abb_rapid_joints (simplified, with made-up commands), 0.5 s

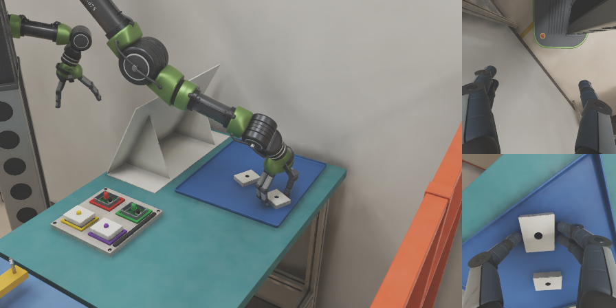R joints 34 30 38 40 -46 110, 585 -498 883, -1 0 -100, -97 -23 1, 58, tips 0 -38 145, 12 37 147, -12 37 147. L joints -4 -49 124 0 -108 -1, 100 219 945, 12 -1 -99, -99 9 -12, 126, tips 0 75 145, 12 -74 147, -12 -74 147. Torso joints 832. Base. Camera 74 -1545 1695, 29 81 -50, 94 -33 1
T_ROB_R: MoveAbsJ [33.8,30.2,38.1,40.2,-46.5,110.3], v10, fine, tool0;
T_ROB_R: g_MoveTo 58.1;
T_ROB_R: Set_thumb [0.0,-37.9,145.5];
T_ROB_R: Set_index [11.5,37.2,146.9];
T_ROB_R: Set_middle [-11.5,37.2,146.8];
T_ROB_L: MoveAbsJ [-4.3,-49.2,124.2,-0.3,-108.0,-0.7], v10, fine, tool0;
T_ROB_L: g_MoveTo 126.1;
T_ROB_L: Set_thumb [0.0,75.2,145.4];
T_ROB_L: Set_index [11.5,-74.1,146.5];
T_ROB_L: Set_middle [-11.5,-74.1,146.5];
Set_torso [831.7];
Set_base [0.0,0.0,0.0];

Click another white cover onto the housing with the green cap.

T_ROB_R: MoveAbsJ [33.8,30.2,37.9,40.3,-46.3,110.1], v10, fine, tool0;
T_ROB_R: g_MoveTo 34.0;
T_ROB_R: Set_thumb [0.0,-30.3,145.5];
T_ROB_R: Set_index [11.5,29.8,147.0];
T_ROB_R: Set_middle [-11.5,29.8,146.9];
Set_base [0.0,-0.1,0.0];
